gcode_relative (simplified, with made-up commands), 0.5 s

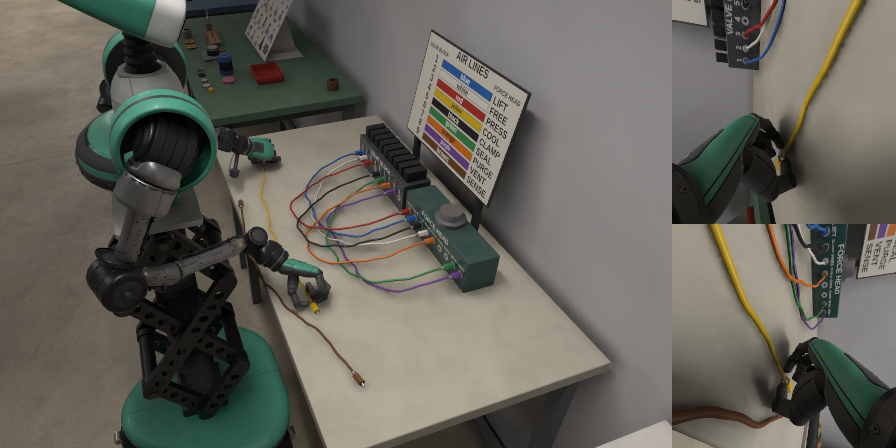R 281 -266 1, 3 -67 -74, 100 6 -1, 9, tips 17 30 106, 18 64 107, 6 43 74, -9 40 66, -21 39 59. L 343 446 1, 19 64 -75, -96 28 -1, 9, tips 17 -30 106, 18 -64 108, 6 -43 74, -10 -40 66, -21 -39 60. Base. Camera 6 -1169 982, 27 74 -61, 94 -35 0

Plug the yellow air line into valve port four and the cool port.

T1 G91 G1 X0.8 Y-0.1 Z1.6 A0.1 B0.1 C0.5 S0.7
T1 M100 (thumb) -0.9 5.8 -0.8
T1 M100 (index) 1.1 -7.4 -0.5
T2 G91 G1 X-0.2 Y0.8 Z0.8 A0.0 B0.0 C0.0 S0.0
T2 M100 (thumb) -0.4 -5.3 -0.4
T2 M100 (index) 0.4 8.5 -0.7
